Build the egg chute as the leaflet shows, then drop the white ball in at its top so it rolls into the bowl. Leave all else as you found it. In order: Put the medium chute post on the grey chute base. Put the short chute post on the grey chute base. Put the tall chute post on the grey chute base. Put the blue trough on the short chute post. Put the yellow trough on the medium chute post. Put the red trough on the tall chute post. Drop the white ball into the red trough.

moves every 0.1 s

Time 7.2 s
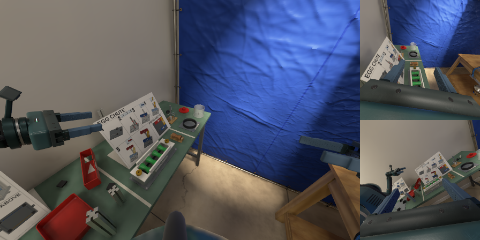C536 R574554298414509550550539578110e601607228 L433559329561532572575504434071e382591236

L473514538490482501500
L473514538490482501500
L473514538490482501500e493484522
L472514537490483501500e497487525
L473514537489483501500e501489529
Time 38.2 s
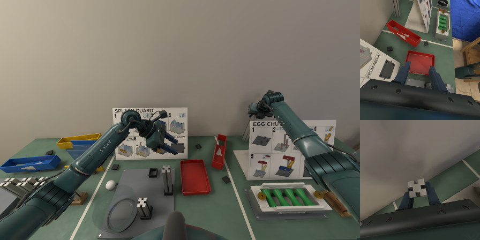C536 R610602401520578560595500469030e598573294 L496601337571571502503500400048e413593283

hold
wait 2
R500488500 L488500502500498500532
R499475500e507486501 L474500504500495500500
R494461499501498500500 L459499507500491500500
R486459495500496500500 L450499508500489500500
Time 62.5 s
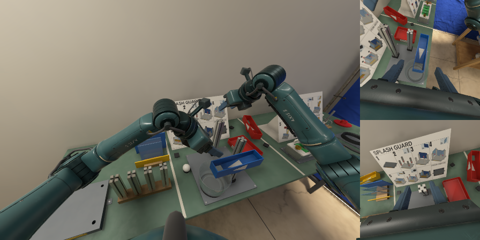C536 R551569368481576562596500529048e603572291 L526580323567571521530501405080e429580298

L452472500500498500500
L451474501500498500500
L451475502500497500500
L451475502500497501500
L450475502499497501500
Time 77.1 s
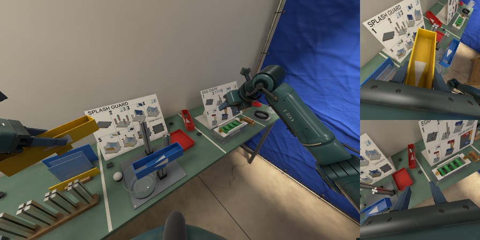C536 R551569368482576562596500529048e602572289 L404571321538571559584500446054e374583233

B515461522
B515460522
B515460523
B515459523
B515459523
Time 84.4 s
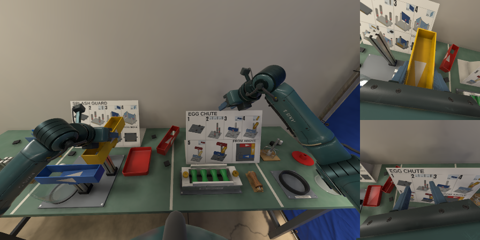C536 R551570368481576562596500529048e603572291 L423590343498570571600500503054e384589255

L461501496
L464502496
L476507498
L488513499
L496516500
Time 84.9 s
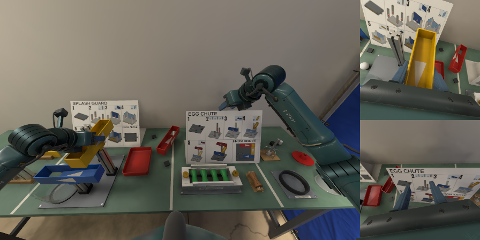C536 R551570368481576562596500529048e603572291 L410594342498570571600500503054e377584243

L499515500
L500515500
L500515500
L500513500
L500512500
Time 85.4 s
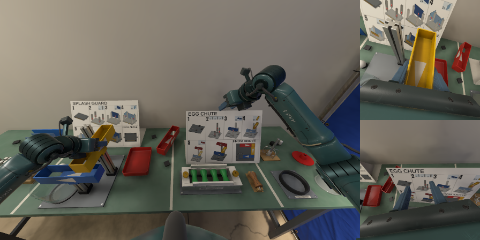C536 R551570368481576562596500529048e603572291 L410602342498570571600500503054e378586239

L500507500
hold
hold
hold
L500502500499500500516
L500501500
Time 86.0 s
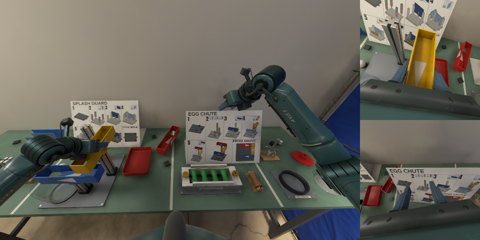C536 R551570368481576562596500529048e603572291 L410603342497570571600501503060e379587239

hold
L501498499
L501490495
L502480491500500500510
L507471490
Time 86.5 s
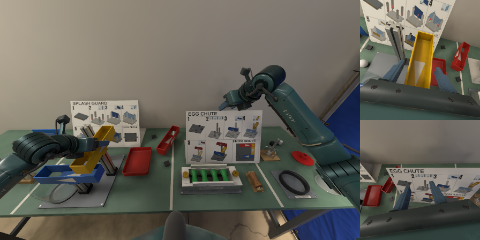C536 R551570368481576562596500529048e603572291 L410597340497570571600501503080e378585239

L516467493500499500500
L529474504500498499500
L540486515
L545497523500501500500
L545506526500503500500
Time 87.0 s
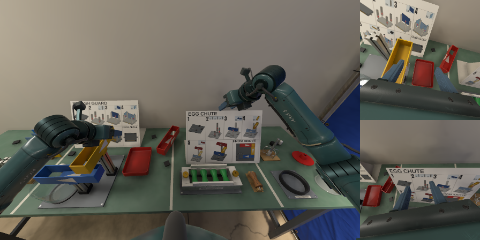C536 R551570368482576562596500529048e603572291 L428589346497570571600500504080e384587257

L544514527500505500500
L541519527501506500500
L540524527501508499500
L540527526501509499500
L539529524502511500500
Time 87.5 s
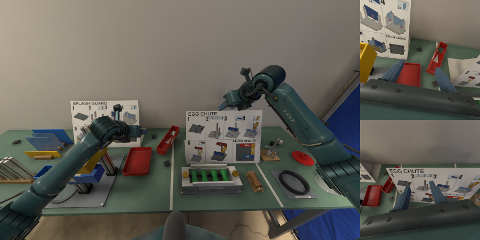C536 R551570368482576562596500529048e603572291 L450600360507570571600500491080e399594271

L539531523502512500500
L538531522501513499500
L539530523501513499500
L537529526502511499500
L534529529501509499500
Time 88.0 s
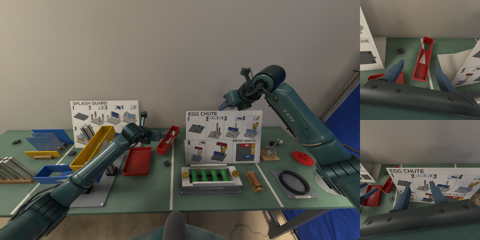C536 R551570368482576562596500529048e603572291 L470616372522568570595500470080e411598277

L528527531501506499500
L524525530501504499500
L517520524501503499500
L511513517500502500500
L504508509500501500500
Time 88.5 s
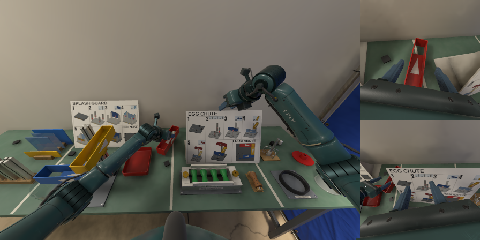C536 R551570368482576562596500529048e603572291 L480626385527568568593500463080e423596285

hold
hold
L499500500
hold
hold
L500509505
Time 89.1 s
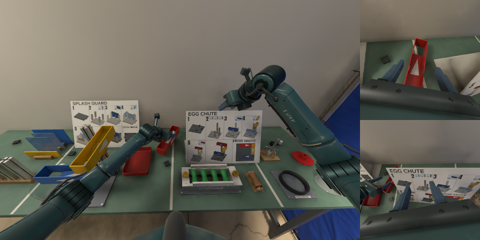C536 R551570368481576562596500529048e603572291 L480627386527568569593500463080e425596286

L501519510
L502526514
L503528515
L503526513
L504522511
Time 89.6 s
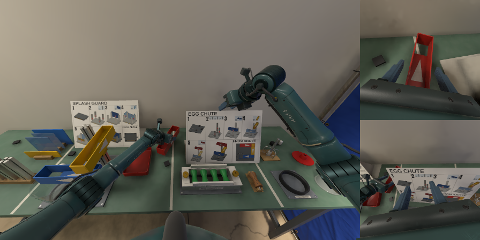C536 R551570368482576562596500529048e603572291 L481640392527568569593500463080e431596288

L504516509
L503513507
L502508504
hold
hold
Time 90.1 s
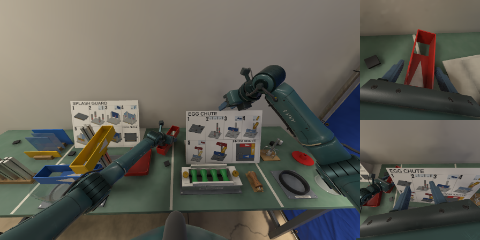C536 R551570368481576562596500529048e603572291 L482644395527568569593500463080e436594290

L499500500500499500460
L499500500500499500460
L500500500500500500460
L500500500500500500460
L500500500500500500460
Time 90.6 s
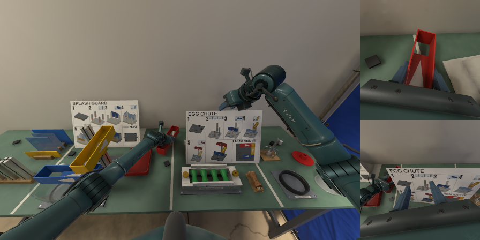C536 R551570368481576562596500529048e603572291 L482644395526568569593500464054e436594290

L500500500500500500490
L500500500500500500490
L500500500500500500490
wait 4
L500487500
L500474500
L498460501500502500500
